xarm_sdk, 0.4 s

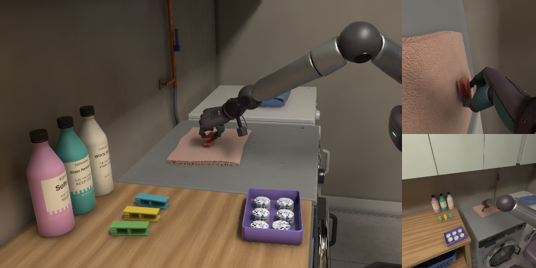R 732 54 12, 25 -58 -77, 95 31 6, 9, tips 15 30 124, 16 62 125, 7 45 63, -10 42 56, -22 42 51. Camera 379 1281 474, 28 -90 -33, -96 -28 -5
arm.set_servo_cartesian([731.5, 54.5, 11.6, 175.2, 39.0, 105.3])
arm.set_gripper_position(76)
arm.move_thumb(15.4, 29.7, 123.9)
arm.move_index(15.6, 61.6, 125.0)
arm.move_middle(6.9, 45.0, 62.5)
arm.move_ring(-10.0, 42.4, 56.2)
arm.move_little(-21.8, 41.7, 51.2)

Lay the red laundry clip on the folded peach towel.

arm.set_servo_cartesian([730.2, 45.8, -1.3, 175.2, 39.0, 105.2])
arm.set_gripper_position(0)
arm.move_thumb(16.3, 39.5, 121.4)
arm.move_index(16.7, 50.8, 122.0)
arm.move_middle(6.9, 45.0, 62.4)
arm.move_ring(-10.4, 41.9, 56.7)
arm.move_little(-21.2, 40.9, 51.8)
